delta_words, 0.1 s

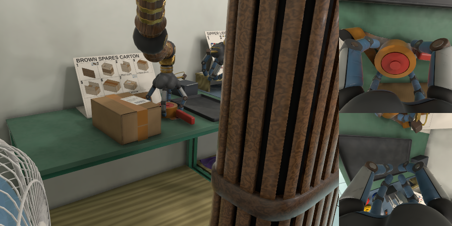R 210 309 1448, -35 86 37, 19 -32 93, 28, tips 0 -24 179, 24 0 179, 0 24 179, -24 0 179. L -10 459 1365, 0 100 0, 99 0 -13, 117, tips 0 68 179, 69 0 179, 0 -69 179, -69 0 179. Base. Camera 1296, 0 33 94, 100 -1 0

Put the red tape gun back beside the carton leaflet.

R right 0 close 1t500500500i500500500m500500500r500500500 L close 8t500495500i495500500m500505500r505500500
